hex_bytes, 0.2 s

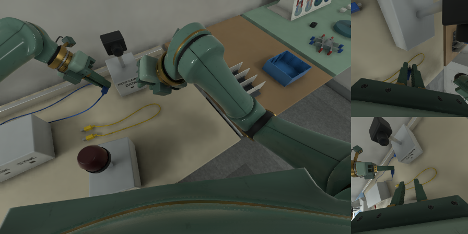R -82 320 278, -55 75 35, 83 52 21, 25. L -245 390 338, 53 84 6, 84 -53 -11, 11. Base. Camera 513, 0 88 47, 100 0 0

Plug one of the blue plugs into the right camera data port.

78E7359408D779F88BC5F7AE8A085D7458B56D6FEC800800800
